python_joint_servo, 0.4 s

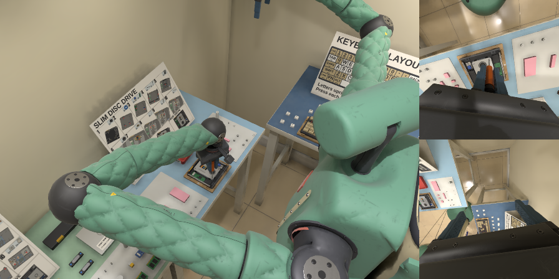R joints -27 88 54 104 95 -117 14, 543 -718 1225, 0 0 -100, 0 -100 0, 110. L joints 100 12 -111 123 -92 69 75, 482 -136 900, 0 0 -100, 58 81 0, 15. Torso joints 662. Camera 174 535 1978, 27 -57 -78, -90 -44 0
right.servo_j([-0.466, 1.537, 0.944, 1.819, 1.659, -2.037, 0.246])
right.gripper.move(0.110)
left.servo_j([1.740, 0.211, -1.929, 2.154, -1.612, 1.206, 1.300])
left.gripper.move(0.015)
torso.move(0.662)

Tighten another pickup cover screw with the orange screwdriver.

right.servo_j([-0.468, 1.535, 0.942, 1.821, 1.657, -2.034, 0.246])
left.servo_j([1.734, 0.207, -1.936, 2.151, -1.622, 1.204, 0.804])
left.gripper.move(0.009)
torso.move(0.664)
